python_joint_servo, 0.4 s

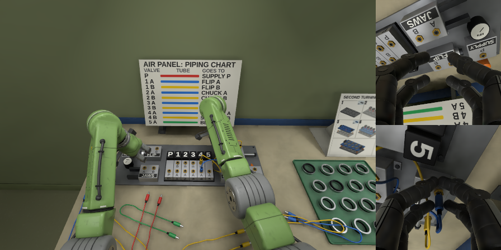R joints -12 21 47 34 31 -126 36, 623 -140 77, 7 -21 -98, 95 31 0, 0, tips 19 -6 148, 18 7 148, -18 15 147, -18 -13 147. L joints 4 -27 87 57 53 -124 -73, 536 190 148, 31 -15 -94, 42 91 0, 22, tips 18 19 147, 18 -19 146, -18 -19 146, -18 19 146. Torso joints 774. Base. Head 0 46. Camera 115 1 742, 70 0 -72, 0 -100 0
right.servo_j([-0.207, 0.367, 0.819, 0.600, 0.545, -2.191, 0.620])
right.gripper.move(0.000)
right.move_thumb(0.019, -0.006, 0.148)
right.move_index(0.018, 0.007, 0.148)
right.move_middle(-0.018, 0.015, 0.147)
right.move_ring(-0.018, -0.013, 0.147)
left.servo_j([0.075, -0.466, 1.520, 0.993, 0.923, -2.159, -1.277])
left.gripper.move(0.022)
left.move_thumb(0.018, 0.019, 0.147)
left.move_index(0.018, -0.019, 0.146)
left.move_middle(-0.018, -0.019, 0.146)
left.move_ring(-0.018, 0.019, 0.146)
torso.move(0.774)
base.move(0.000, 0.000, 0.000)
head.move(0.000, 0.798)

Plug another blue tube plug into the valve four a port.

right.servo_j([-0.208, 0.368, 0.803, 0.601, 0.532, -2.170, 0.611])
right.move_thumb(0.019, 0.020, 0.132)
right.move_index(0.018, -0.030, 0.124)
right.move_middle(-0.018, -0.020, 0.127)
right.move_ring(-0.018, 0.021, 0.127)
left.servo_j([0.075, -0.464, 1.520, 0.992, 0.923, -2.159, -1.277])
left.move_index(0.018, -0.020, 0.147)
left.move_middle(-0.018, -0.020, 0.147)
